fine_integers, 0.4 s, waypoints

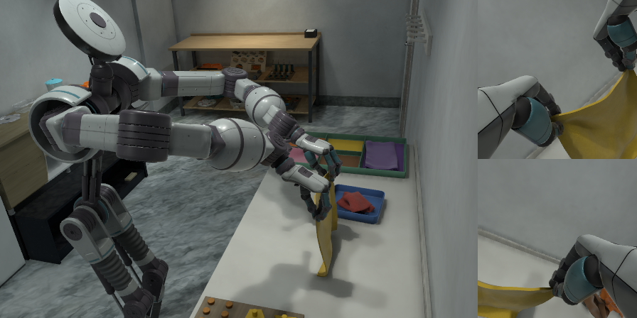R 805 -186 259, 17 -7 -98, 91 -37 18, 0, tips 17 49 153, 30 57 153, 7 61 155. L 830 41 261, 39 -19 -90, -81 39 -43, 0, tips 22 -53 150, 30 -71 154, 6 -65 152. Base. Camera 842 -1306 1024, -21 87 -45, 98 20 -7
80461,-18582,25948,24790,16615,1447,0,1709,4871,15250,2985,5743,15316,658,6092,15493,82999,4111,26127,-15120,24176,-5484,0,2241,-5287,15033,2994,-7061,15364,628,-6538,15158,0,0,0

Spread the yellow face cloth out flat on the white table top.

76433,-18189,22307,24778,16364,1510,0,2545,8017,13918,2821,3923,14443,685,4947,14865,78957,4420,22508,-14856,23798,-6231,0,2485,-7436,14076,2909,-5181,14567,606,-6197,14958,12,-14,-3
